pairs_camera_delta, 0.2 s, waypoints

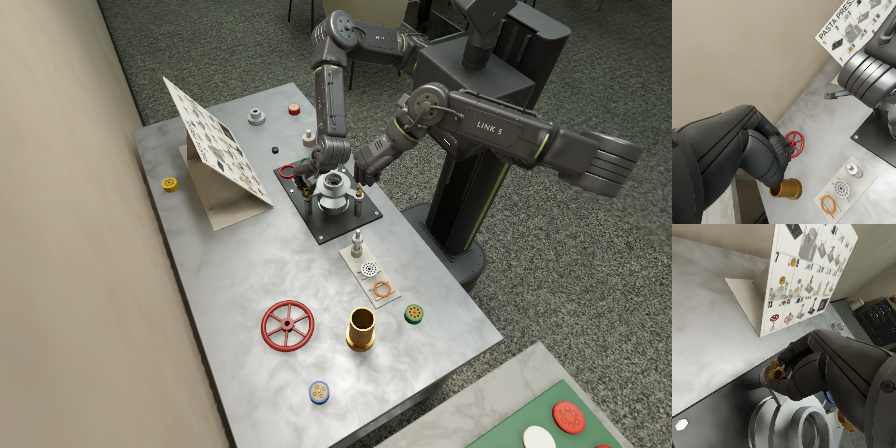R -81 -97 1075, 6 65 76, -79 -44 44, 9, tips 11 27 104, 20 50 105, 5 47 104, -9 36 47, -18 35 42. L 66 -91 791, 0 60 80, 96 -22 17, 0, tips 18 -37 67, 15 -40 105, 5 -36 63, -8 -34 56, -19 -32 50. Base. Camera 916, 0 -60 -80

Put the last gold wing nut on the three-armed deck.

R: position x=-1 y=+3 z=-2 rotation rx=-0.2 ry=+7.7 rz=+10.1 grip=-9 thumb thumb_x=+7 thumb_y=+15 thumb_z=-5 index index_x=-2 index_y=-8 index_z=-3 middle middle_x=+0 middle_y=-5 middle_z=-2 ring ring_x=+1 ring_y=-1 ring_z=+1 little little_x=+1 little_y=-1 little_z=+1 | L: position x=-1 y=+1 z=+0 rotation rx=+0.0 ry=+0.5 rz=+0.7 thumb thumb_x=+0 thumb_y=+0 thumb_z=+1 index index_x=+0 index_y=+0 index_z=+0 middle middle_x=+0 middle_y=+0 middle_z=+0 ring ring_x=+0 ring_y=+0 ring_z=+0 little little_x=+0 little_y=+0 little_z=+0 | base forward=+0 left=+1 turn_left=+0.0
